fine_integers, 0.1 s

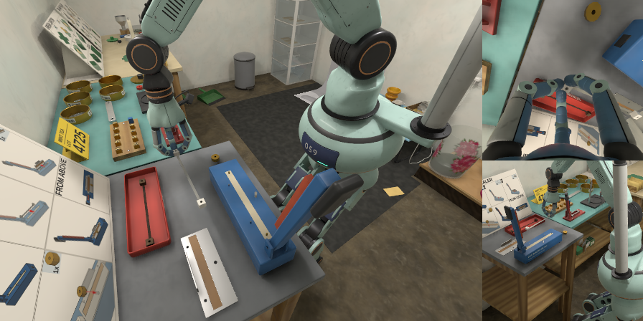R 449 -175 89, 2 7 -100, 15 99 8, 5, tips 0 -6 143, 12 5 145, -12 4 144. Base. Camera 586 342 498, -42 -61 -67, -81 58 -2
44867,-17517,8930,2333,31193,1168,548,0,-610,14271,1237,461,14460,-1218,434,14435,0,0,0

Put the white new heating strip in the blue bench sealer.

44176,-16292,9730,2330,31203,1183,1581,0,-290,14083,-2266,-143,11863,2275,-80,11937,-7,6,0
